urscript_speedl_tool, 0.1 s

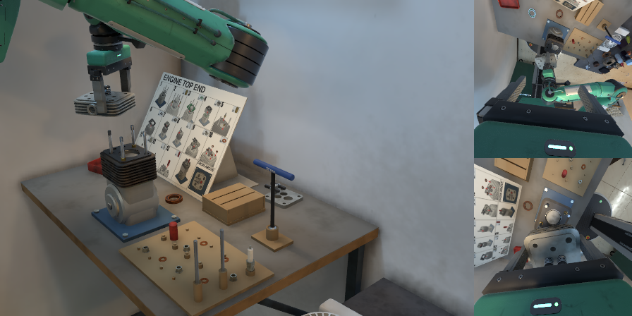R -287 315 1140, 1 100 0, -32 0 -95, 98. L -169 51 1317, -28 83 -48, 79 -9 -61, 110. Base. Camera 610, 0 38 93, 100 1 0

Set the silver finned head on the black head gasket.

speedl(in_tool([0.106, 0.016, -0.021, -0.03, -0.04, 1.29]), a=5) # right
rq_move(51) # right
speedl(in_tool([0.000, 0.000, 0.000, 0.00, 0.00, 0.00]), a=5) # left
rq_move(0) # left
set_base([0.000, 0.000, 0.00])
